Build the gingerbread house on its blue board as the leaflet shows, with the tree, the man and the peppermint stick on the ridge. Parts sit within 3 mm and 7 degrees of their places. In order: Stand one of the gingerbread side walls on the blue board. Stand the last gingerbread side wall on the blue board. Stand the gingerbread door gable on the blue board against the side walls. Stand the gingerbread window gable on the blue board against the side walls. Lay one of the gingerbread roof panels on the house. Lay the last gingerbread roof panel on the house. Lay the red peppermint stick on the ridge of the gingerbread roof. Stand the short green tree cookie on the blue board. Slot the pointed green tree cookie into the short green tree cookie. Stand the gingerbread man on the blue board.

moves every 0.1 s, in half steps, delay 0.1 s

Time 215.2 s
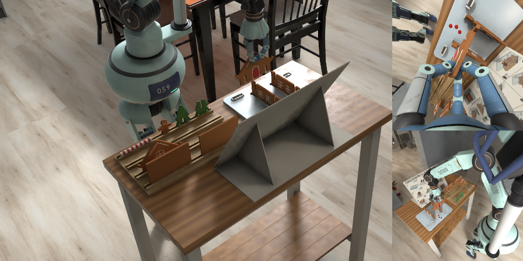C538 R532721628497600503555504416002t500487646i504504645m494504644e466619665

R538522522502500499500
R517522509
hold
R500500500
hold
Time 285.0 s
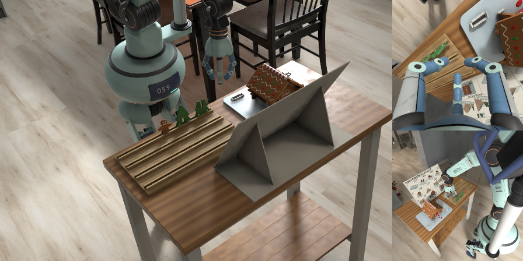C538 R496730611492599489582500443031t500473646i519511646m481511646e453614666

R448512486497536503500t500503501i502501501m498501501
R447510484497536503500
R448510486497534503500
R457522490497526503500i501501500
R473532493499516502500
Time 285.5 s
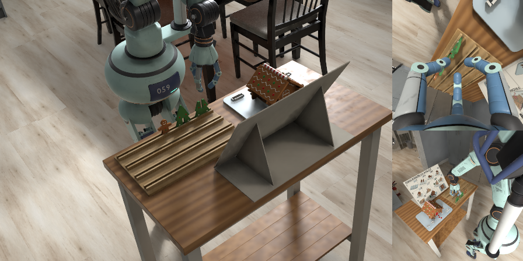C538 R483733607488599490562500422032t500476647i520512647m480512647e451613666

R489524497
hold
hold
hold
R500518500
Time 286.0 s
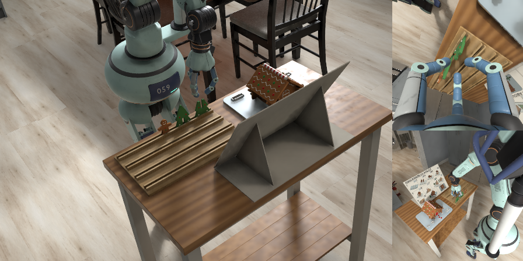C538 R481736607486599490559500419032t500476647i521512647m480512647e452614663

R502538501500502500500
R502546501
R502544501
R501536502
R500526500
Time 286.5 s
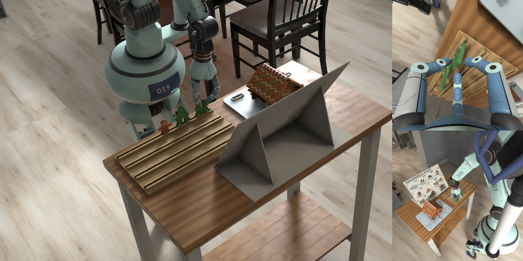C538 R481747607486599491558500418032t500476647i521512647m480512647e457618657

R500514500
hold
hold
Rt500506500i496497500m505498500
hold
Rt500506500i496497500m505497500
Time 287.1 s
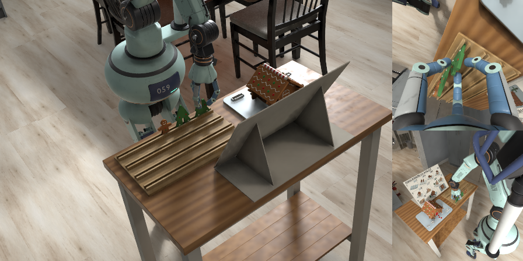C538 R481749607486599490558500418027t500479647i519511647m481511647e457619656

Rt500506500i495498500m505497500
Rt500506500i495498500m505497500
Rt500506500i495498500m505497500
Rt500506500i495497500m505497500
Rt500501499i495497499m501499499
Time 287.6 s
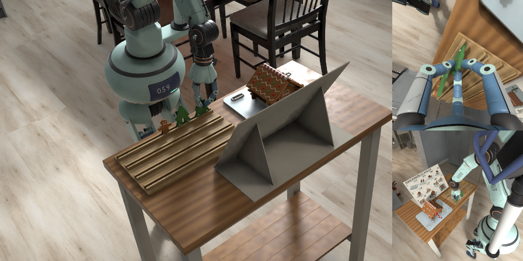C538 R481749607486599490558500418012t500487648i513508647m488507647e457619656

R500498500i495496499
R500492500i495496499
R500484500i495496500
R500488500i495496499
Rt500506498i494495496m505497498
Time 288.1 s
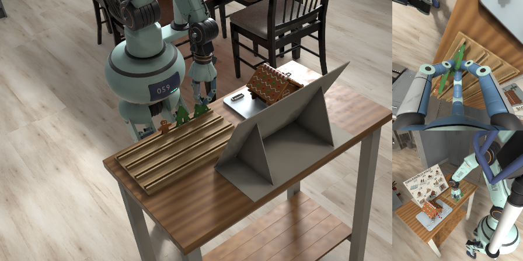C538 R481747607486599490558500418009t500486647i508506648m489507646e457618657

Rt500515493i484489488m515491491
Rt500522487i476484479m524486482
R500496500t500524485i475483477m524486481
R498478499m523486481
R500458500i476483479
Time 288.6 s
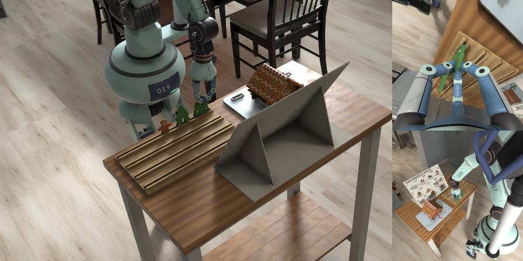C538 R481746607486599490558500419000t500489646i504505645m494504644e456618658

R514440512i475483478
R532436530
R556456548501502502500
R575488561
R585506568502502499500
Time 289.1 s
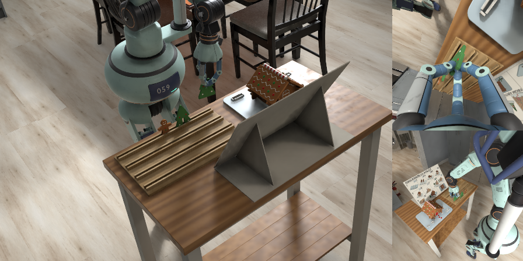C538 R490733615486598490557500418000t500489646i504505645m494504644e452613667

R584512573504502499500
R582512573504502499500
R584514571
R589516567503502497500
R592516564
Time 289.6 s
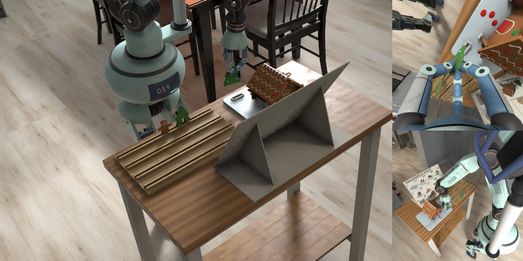C538 R512736634485599492556501417000t500489646i504505645m494504644e462616669

R597510559504502499500
R600506554504504499500
R601510545
R606514539501502498500
R601512532
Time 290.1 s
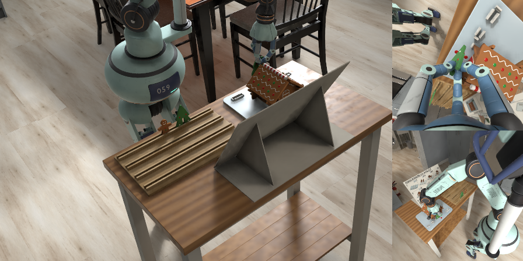C538 R539738649485599494554503416000t500489646i504505645m494504644e478624671

R591510525501502498500
R562522513
R535530504
R515522500
hold
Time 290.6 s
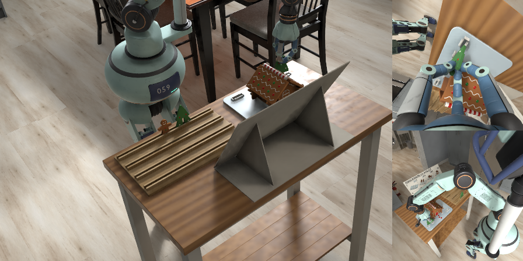C538 R557743653486599495553503415000t500489646i504505645m494504644e493635672

hold
hold
R500502500505490496500
R499506498507480494500
R499512498505484496500
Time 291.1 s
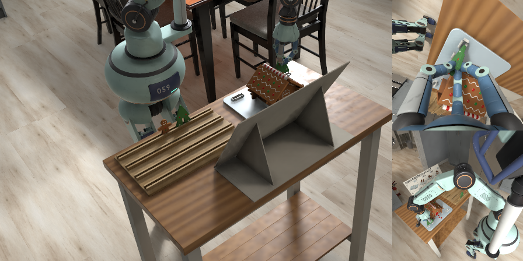C538 R557744653488599496557504418000t500489646i504505645m494504644e493635671

R502514499
R502514501
R502514501
R500514500
R499512498
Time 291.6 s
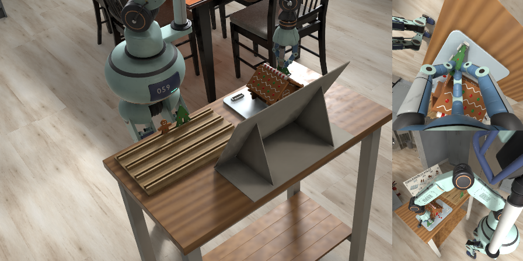C538 R557748653489599497561504421000t500489646i504505645m494504644e494636671

hold
R500502500
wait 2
Rt500512494i487491491m512493492
R502500501t500501500i499500500m501500500
Rt500498500i502501500m498501500
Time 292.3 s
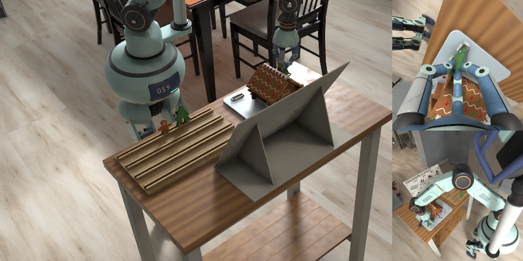C538 R557749653489599497561504421002t500488647i504505646m493504644e494637670

Rt500496500i503502500m497502500
Rt500492499i511505500m493504500
Rt500491499i512504500m493504501
Rt500495500i510503501m494503502
R499496498t500496501i508503501m493504502
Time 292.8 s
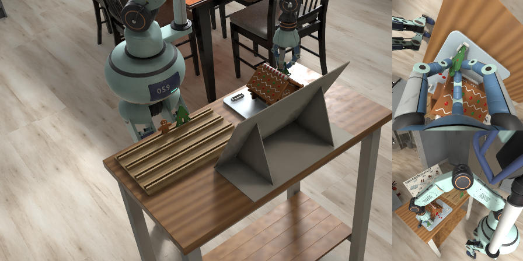C538 R557749653489599497561504421021t500479646i515510646m486509645e494637670

R500478500
R498456501
R491430498m498501500
R477416492
R447428484499502498500
